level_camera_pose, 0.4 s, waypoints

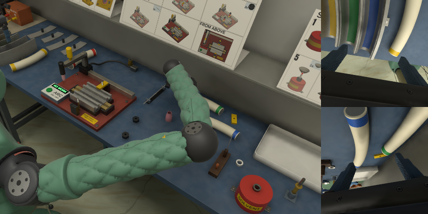R 250 873 1012, 65 76 -4, 10 -3 99, 86. L -787 825 1376, 0 100 0, 80 0 -61, 110. Camera 992, 6 68 73, 100 -8 0
R562718503565576496510497599086 L303706594500600500580500439110

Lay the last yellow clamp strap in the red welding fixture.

R600725502568574499509493599086
